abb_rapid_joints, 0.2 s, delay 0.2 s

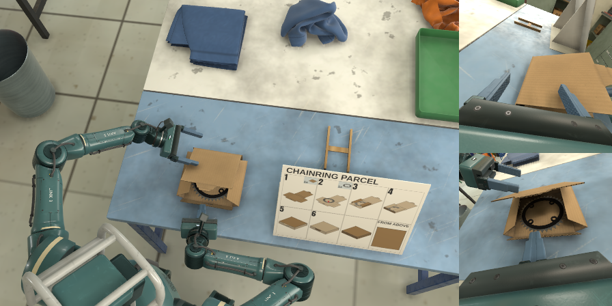R joints 55 30 -97 130 -5 -82 -94, 397 -7 66, 78 31 -54, 35 -94 -4, 0. L joints 90 37 -123 74 6 35 -103, 581 94 86, 23 -86 -46, -96 -29 5, 98. Torso joints 373. Base. Camera 88 -315 1455, 35 20 -92, 39 -92 -5
T_ROB_R: MoveAbsJ [55.5,30.4,-97.5,129.6,-5.3,-81.6,-93.8], vmax, fine, tool0;
T_ROB_R: g_MoveTo 0.0;
T_ROB_L: MoveAbsJ [89.8,36.8,-122.8,73.9,6.2,35.2,-103.4], vmax, fine, tool0;
T_ROB_L: g_MoveTo 98.2;
Set_torso [372.9];
Set_base [0.0,0.0,0.0];

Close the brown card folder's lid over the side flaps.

T_ROB_R: MoveAbsJ [53.2,30.5,-100.2,133.4,-9.5,-86.7,-93.5], vmax, fine, tool0;
T_ROB_R: g_MoveTo 0.1;
T_ROB_L: MoveAbsJ [87.3,35.5,-123.5,71.7,8.8,35.7,-106.5], vmax, fine, tool0;
T_ROB_L: g_MoveTo 102.4;
Set_torso [373.9];
